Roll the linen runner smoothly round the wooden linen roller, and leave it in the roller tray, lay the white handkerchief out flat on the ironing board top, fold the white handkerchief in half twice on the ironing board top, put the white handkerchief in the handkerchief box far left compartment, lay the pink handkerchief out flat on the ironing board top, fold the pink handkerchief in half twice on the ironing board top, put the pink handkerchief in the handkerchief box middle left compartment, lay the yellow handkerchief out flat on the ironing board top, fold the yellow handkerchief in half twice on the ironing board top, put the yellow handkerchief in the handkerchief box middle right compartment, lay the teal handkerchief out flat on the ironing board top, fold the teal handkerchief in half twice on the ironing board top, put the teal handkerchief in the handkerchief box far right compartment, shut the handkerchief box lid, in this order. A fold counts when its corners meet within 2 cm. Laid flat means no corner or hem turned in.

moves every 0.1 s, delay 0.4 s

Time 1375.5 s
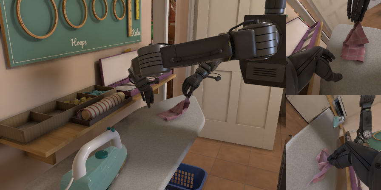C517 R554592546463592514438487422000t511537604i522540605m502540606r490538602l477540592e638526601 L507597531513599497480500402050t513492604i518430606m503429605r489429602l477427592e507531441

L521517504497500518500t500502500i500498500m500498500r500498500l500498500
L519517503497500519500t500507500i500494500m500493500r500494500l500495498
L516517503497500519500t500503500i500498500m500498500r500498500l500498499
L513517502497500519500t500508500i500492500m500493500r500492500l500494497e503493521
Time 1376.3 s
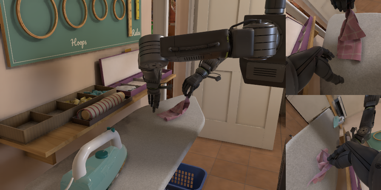C517 R554592546463592514438487422000t511537604i522540605m502540606r490538602l477540592e638526601 L513604533488599491482489402066t512500604i518422606m503421605r489421602l478422591e507525448

L501513499
hold
L501506499
hold
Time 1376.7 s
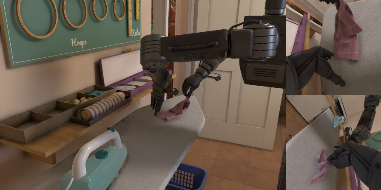C517 R554592546463592514438487422000t511537604i522540605m502540606r490538602l477540592e638526601 L515609533474596489484485403080t512507604i518414605m503415605r489414602l478418589e508525452

L500501499
hold
hold
hold
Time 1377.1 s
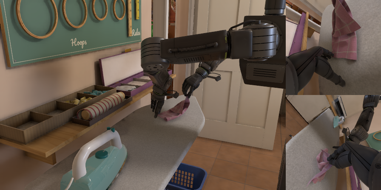C517 R554592546463592514438487422000t511537604i522540605m502540606r490538602l477540592e638526601 L515611533473596489484484403080t512507604i518414605m503415605r489414602l477415587e509527453

L500501499
L499503499
L498504499
L499505499
hold
L501503500
hold
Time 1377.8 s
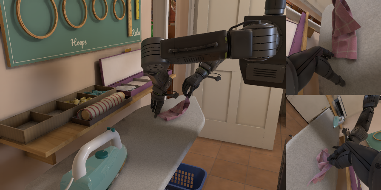C517 R554592546463592514438487422000t511537604i522540605m502540606r490538602l477540592e638526601 L514612533473596489484484403080t512507604i518414605m503415605r489414602l477415587e509528453

L500502499
L500502499
L500503499
hold
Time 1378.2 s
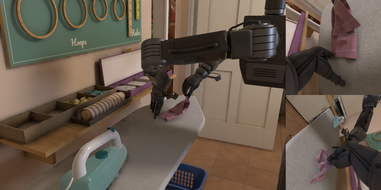C517 R554592546463592514438487422000t511537604i522540605m502540606r490538602l477540592e638526601 L514613533473596489484484403080t512507604i518414605m503415605r489414602l477415587e509528453

L500502501
L499502502
L498502503
L498503504i499500500
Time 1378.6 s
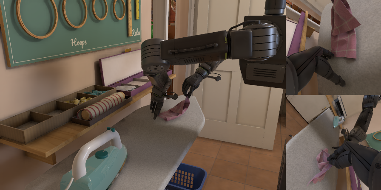C517 R554592546463592514438487422000t511537604i522540605m502540606r490538602l477540592e638526601 L514613533473596489484484403080t512507604i518414605m503415605r489414602l477415587e509529453

L498503504
L498502504
L497502504
L497502504
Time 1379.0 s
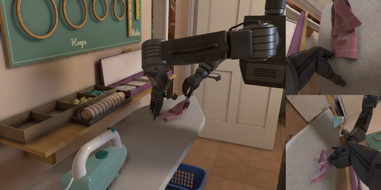C517 R554592546463592514438487422000t511537604i522540605m502540606r490538602l477540592e638526601 L514614534473596489484484403080t512507604i518414605m503415605r489414602l477415587e509529454

L497502504
L497501504
L497501504i500499499
L497502504
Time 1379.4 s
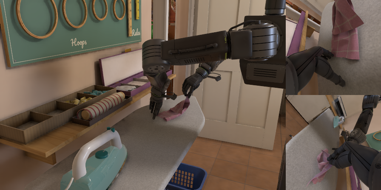C517 R554592546463592514438487422000t511537604i522540605m502540606r490538602l477540592e638526601 L513614535474596489484485403079t512507604i517415606m503415605r489414602l477415587e510529455

L498502503
hold
Li500498500
hold
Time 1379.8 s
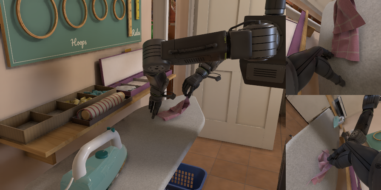C517 R554592546463592514438487422000t511537604i522540605m502540606r490538602l477540592e638526601 L512614537474596490484485403079t512507604i517415605m503415605r489414602l477415587e510529456

hold
hold
Li501498499
hold
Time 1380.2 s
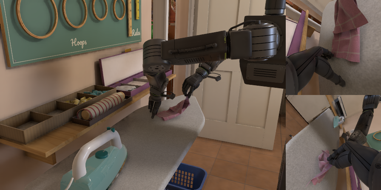C517 R554592546463592514438487422000t511537604i522540605m502540606r490538602l477540592e638526601 L512614537474596490484485403079t512507604i517415605m503415605r489414602l477415587e510529457

hold
L500498499
R501500499 L500494499i500498500
R500499499 L500490499
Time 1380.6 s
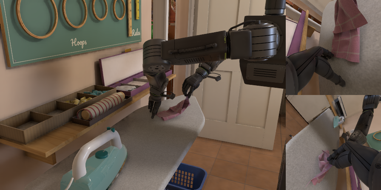C517 R554592546463592514438487422000t511537604i522540605m502540606r490538602l477540592e638526601 L512614537473596490484485402079t512507604i517415605m503415605r489414602l477415587e510529457

R500498499 L500487498i500501500
R499496498 L498485495501499495500
R498494497501500500500 L494483492502498489500i500501500
R495490495502500500500 L488481488503496484500
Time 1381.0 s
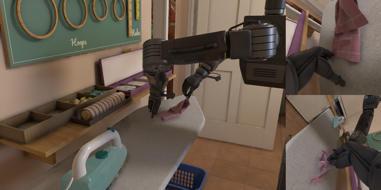C517 R554592546463592514438487422000t511537604i522540605m502540606r490538602l477540592e638526601 L511613537473596489484485403081t512507604i518412605m503415605r489414602l477415587e510529457

R493487492503500500500 L485480484504495481500
R490484490503499500500 L482479480504495480500
R488481489503499500500 L480479477505495480500
R486480489503499500500 L480479476505495480500
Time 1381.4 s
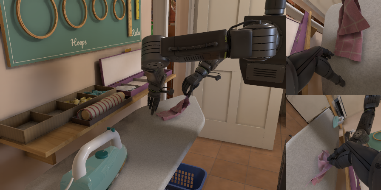C517 R554591546463592514438487422000t511537604i522540605m502540606r490538602l477540592e638526601 L511608536479597490484486402080t512507604i518414605m503415605r489414602l477415587e509526455

R486479489503499500500 L481479477505495479500
R487480487503499500500 L483480479504495479500
R488481487504499499500 L485481481502496480500e501508481
R488481487505498499500 L488481483500496480500
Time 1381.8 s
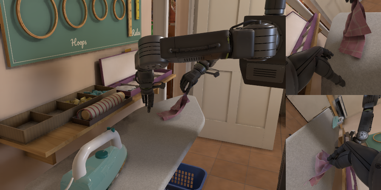C517 R550586544463591517439490422000t511537604i522540605m502540606r490538602l477540592e634525602 L506602531500600493487493401080t512507604i518414605m503415605r489414602l477415587e507525445

R488481487505498499500 L489481485500496480500
R488481487505498499500 L490482485499495480500
R488480487505498499500 L491484486499496481500
R490484489 L493488489499497485500
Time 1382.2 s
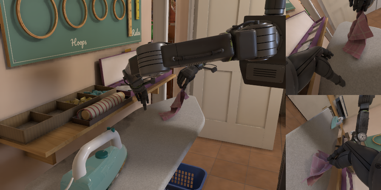C517 R546580540463591520440493421000t511537604i522540605m502540606r490538602l477540592e627522601 L501596524521598497491499400080t512507604i518414605m503415605r489414602l477415587e507529436

hold
hold
R500499499501500500500 L501499499
R501500499
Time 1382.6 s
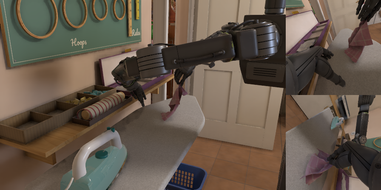C517 R542573536464590524441498419000t511537603i522540605m502540606r490538602l477540592e620519600 L498590520541591498496500400080t512507604i518414605m503415605r489414602l477415587e507530434

hold
hold
hold
hold
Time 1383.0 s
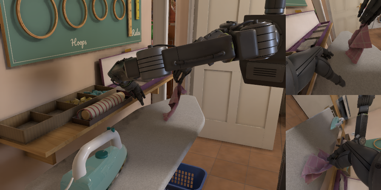C517 R541572535464590525442499419000t511537603i522540605m502540606r490538602l477540592e616517600 L498588519546589498497499400080t512507604i518414605m503415605r489414602l477415587e507531433

hold
hold
hold
hold
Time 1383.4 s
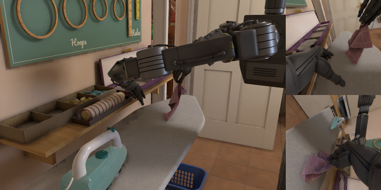C517 R541572535464590525442500419000t511537603i522540605m502540606r490538602l477540592e616517600 L497588519546589498497499400080t512507604i518414605m503415605r489414602l477415587e507531433

hold
R500497500499506500500 L505498495504494498500t500498500i500503500m500502500r500502500l500501500
R499494501499511500500 L509496491507489496500t500495501i500504501m500501500r500505500l500504502
R498490500498516499500 L514493487510485494500t500485502i500509501m500504500
R497489500498519499500 L516492485511484493500t500496500i500505500m500504500l500500501
R497488500498520499500e486496496 L517491484512483493500t500499499m500505500r500504500l500502501
R497488500498520499500 L517492485512483493500t500503499i500503500m500505500r500505500l500503502e510503457
R498488501499520500500 L517492485512483493500t500499499m500505500r500505500l500505502e512503458
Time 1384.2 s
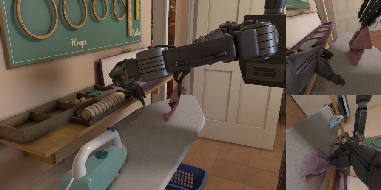C517 R541571536466590527437499423000t511537603i522540605m502540606r490538602l477540592e616517600 L499588518548588504503503400075t513504605i518417605m503416605r489417602l477417588e507531430

R498487500499519499500 L517492485512483493500t500495500i500503500m500501500r500506500l500506502e513504461
R498487501499520499500 L517493485512483493500t500485500i500507500m500503500r500504500e515506462
R497487501498519499500 L516493486512483493500t500498500i500502500m500505500r500504500l500505501e516507464
R497488501498520499500e483489493 L516492486512483493500t500498500i500503500r500503500e517508466
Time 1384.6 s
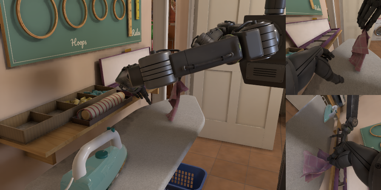C517 R540567536474591531422499437000t511537603i522540605m502540606r490538602l477540592e612517599 L504585514551583524521514403064t513500605i518423606m503422605r489422602l477420590e509533416

R497490501498520499500e482483492 L517492487513484493500t500499500i500504500m500505500r500505500l500504500e519510468
R497490501498520499500e481476490 L518492486513484493500i500504500m500505500e522514468
R497490502499520500500e482472489 L518492486512483493500t500498500i500501500m500501500r500505500l500504500e525518469
R497489502499519499500e483470488 L518493487512483493500t501488498i500505499m500504499e528522470
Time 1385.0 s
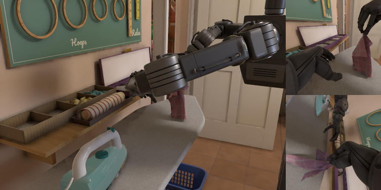C517 R539563537481592534411499455000t512537603i522540605m502540606r490538602l477540592e607515597 L508582510551575543540524411051t513491605i518428606m503426605r489427602l477427592e514534405

R498489502499519499500e484469487 L520493487512483493500t500497500i500505500m500505500r500504500l500504500
R498488501498520499500e484468485 L520493488512483493500t500496500i500505500r500504500l500504500
R498489500498519499500e484469484 L519493488512484493500m500504500r500503500
R498492500499514500500e488477487 L514495491509488495500t500492499i500504500m500501500
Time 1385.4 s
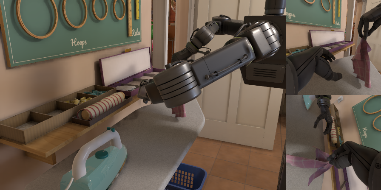C517 R538560537489593535403499474000t512538603i522540605m502540606r490538602l477540592e602509594 L513579507546565561556531424046t513489605i518431606m503431605r489433602l477431592e520537395

Lt499500500i500501500m500502500
Lt500501500m500501500
R501500500
hold
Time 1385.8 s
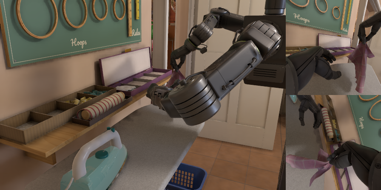C517 R537556538498594534400500494000t512538603i522540605m502540606r490538602l477540592e597500590 L519576503539553575571535439035t513484605i518437606m503436605r489437602l477435592e529544386

hold
hold
hold
hold
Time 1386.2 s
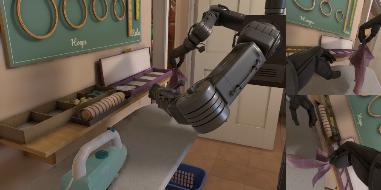C517 R537556538499594534400499499000t512538603i522540605m502540606r490538602l477540592e596496588 L519576503536550579574536443033t513483604i518438606m503437605r489437602l477436592e533548384

R502501499
hold
hold
hold
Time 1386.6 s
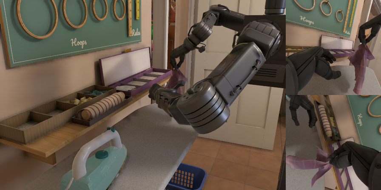C517 R537556538499594534400499499000t512538603i522540605m502540606r490538602l477540592e596496588 L520576503536550579574536443033t513484605i518438606m503437605r489437602l477436592e534548384

hold
hold
hold
hold
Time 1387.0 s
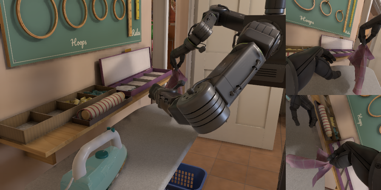C517 R537556537499594534400499499000t512538603i522540605m502540606r490538602l477540592e595496588 L520576503536550579574536443033t513484605i518438606m503437605r489437602l477436592e534548384

hold
hold
hold
hold
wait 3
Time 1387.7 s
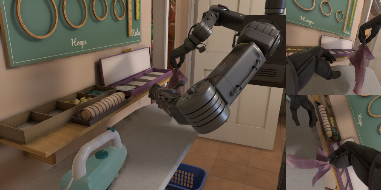C517 R537556537499594534400499499000t512538603i522540605m502540606r490538602l477540592e595496588 L520576503536550579574536443033t513484605i518438606m503437605r489437602l477436592e534548384

hold
hold
hold
hold
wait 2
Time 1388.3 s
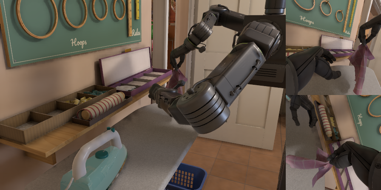C517 R537556537499594534400499499000t512538603i522540605m502540606r490538602l477540592e595496588 L520576503536550579574536443033t513484605i518438606m503437605r489437602l477436592e534548384

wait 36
L504497504502495498500
L508493508505490496500
L511490512507485495500
L512490514508483494500
L512491515509483494500
L511492516509483493500
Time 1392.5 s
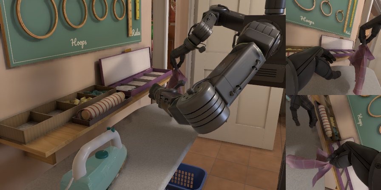C517 R537556537499594534400499499000t512538603i522540605m502540606r490538602l477540592e595496588 L520575503535549580575536445034t513484605i518438606m503437605r489437602l477436592e534548384

R501500500 L511494516509483493500
L511495516509482493500
L511497516508482494500
L511498516508483494500
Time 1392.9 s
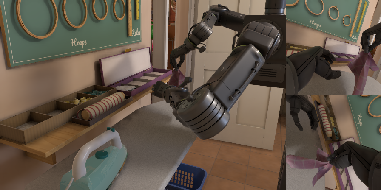C517 R537556537499594534400499499000t512538603i522540605m502540606r490538602l477540592e595496588 L523572508524540589586535462034t513484605i518438606m503437605r489437602l477436592e535553386

L509500517506488496500
L508501519
L505503520502497499500
L504504521
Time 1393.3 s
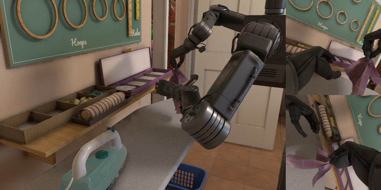C517 R537555538499594534400499499000t512538603i522540605m502540606r490538602l477540592e596496588 L525570513509530595593531481034t513484605i518438606m503437605r489437602l477436592e538563392

L502505521
L501506522
L499507522
L498509521
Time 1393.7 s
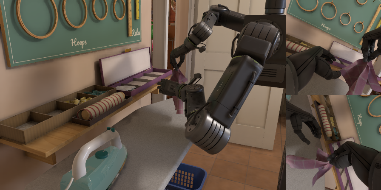C517 R537555538499594534400499499000t512538603i522540605m502540606r490538602l477540592e596496588 L527570519502526597595529490034t513484605i518438606m503437605r489437602l477436592e542571400

L498507515
hold
L500502503
hold
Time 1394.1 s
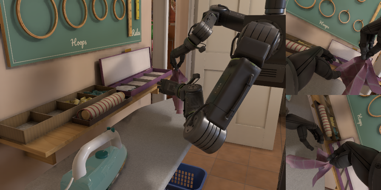C517 R537555538499594534400499499000t512538603i522540605m502540606r490538602l477540592e596496588 L527572526502526597595528491034t513484605i518438606m503437605r489437602l477436592e542575407

hold
hold
hold
hold
hold
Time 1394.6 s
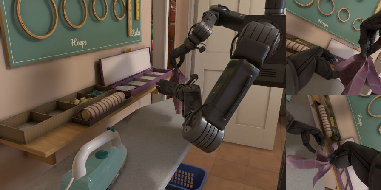C517 R537555538499594534400499499000t512538603i522540605m502540606r490538602l477540592e596496588 L526573529502526597595528491034t513484605i518438606m503437605r489437602l477436592e542576411

hold
hold
hold
hold
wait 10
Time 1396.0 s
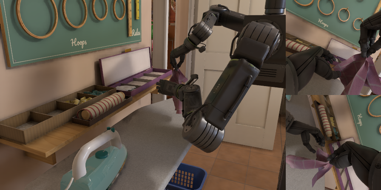C517 R537555538499594534400499499000t512538603i522540605m502540606r490538602l477540592e596496588 L526573529502526597595528491034t513484605i518438606m503437605r489437602l477436592e542576411

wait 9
Lt500499500i500502500m500501500r500501500l500501500
Li500501500m500500501r500504500l500504500
L502501500t500493499i500504499m500501500
Lt500497500i500503500m500503500l500502500
Lt500496499m500502499l500501500
Lt500502500i500499500m500501500
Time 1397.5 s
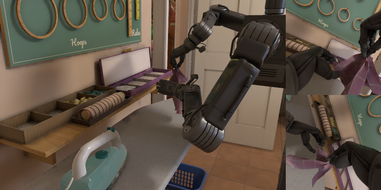C517 R537555538499594534400499499000t511538603i522540605m502540606r490538602l477540592e596496588 L526573529502526597595528491033t513483605i518439606m503438605r489437602l477436592e542576411

Lt500498500i500501500m500501500r500503500l500503500
L501500500t500493499i500504499m500502500r500505500l500504500
Lt500499500i500503500m500503500r500503500l500503500
Lt500498500i500503500m500505500r500502500l500502500
Lt500502501i500499500m499500500
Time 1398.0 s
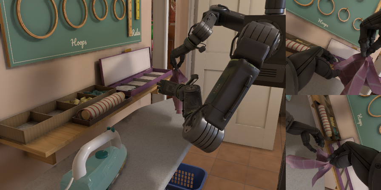C517 R537555538499594534400499499000t511538603i522540605m502540606r490538602l477540592e596496588 L526573529502526597595528491027t513480604i518441605m503440605r489441602l477439592e542577411

Lt500493499i500503499m500501499
Lt500499500i500501500m500502500
Lt500496499i500502500
Lt500503501i500498501m500499501
